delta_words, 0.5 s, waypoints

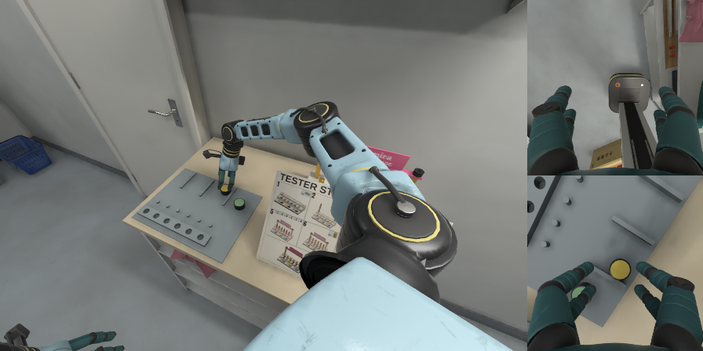R -148 581 561, -27 96 -4, -11 1 99, 55, tips 19 -36 131, 19 36 131, -19 36 131, -19 -36 131. L -349 547 12, 0 100 0, 64 0 77, 112, tips 19 66 131, 19 -66 131, -19 -66 131, -19 66 131. Base. Head -50 45. Camera 666, 0 70 71, 100 0 0

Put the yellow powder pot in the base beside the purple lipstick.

R left 25 down 47 away 7 tipaway 1 cw 2 tipright 1 open 1t500500500i500500500m500501500r500500500 L right 1 B500500500
